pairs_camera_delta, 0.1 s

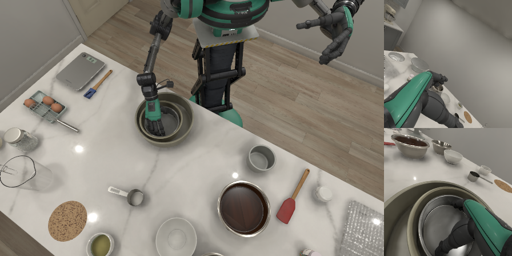R -128 -30 1013, 30 41 86, -10 91 -40, 96, tips 12 -5 125, 22 119 118, 4 122 122, -13 122 115, -32 110 99. L 329 -241 578, -92 38 4, -33 -83 45, 96, tips 15 12 123, 21 -106 124, 4 -106 125, -13 -107 122, -28 -104 102. Camera 940, 2 -43 -90

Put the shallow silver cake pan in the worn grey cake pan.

R: position x=+0 y=+0 z=+1 rotation rx=-0.2 ry=+0.0 rz=+0.0 thumb thumb_x=+7 thumb_y=-20 thumb_z=-7 index index_x=+1 index_y=+1 index_z=-1 middle middle_x=+0 middle_y=-14 middle_z=+4 ring ring_x=-1 ring_y=-4 ring_z=+3 little little_x=+1 little_y=+1 little_z=-1 | L: position x=+0 y=+0 z=+0 rotation rx=+0.2 ry=+0.0 rz=+0.0
